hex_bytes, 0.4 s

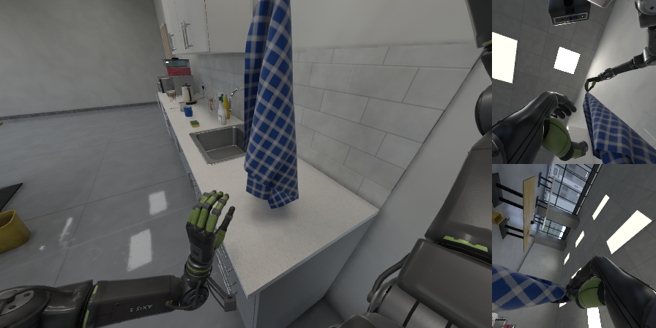R 67 -171 450, -52 17 84, -83 -31 -45, 0, tips 16 40 125, 21 49 125, 6 48 126, -13 47 122, -27 49 109. L -47 308 284, 46 -38 80, 19 93 33, 59, tips 15 -10 124, 21 -84 125, 4 -84 125, -12 -85 122, -28 -87 109. Head -28 33. Camera 524, 0 55 84, 100 0 0

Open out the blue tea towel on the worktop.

8057FE8077A38106B5FFF800800800800800800800800800800800800800800800800800801800800800628800800800800800800800800800800800800800800800800800
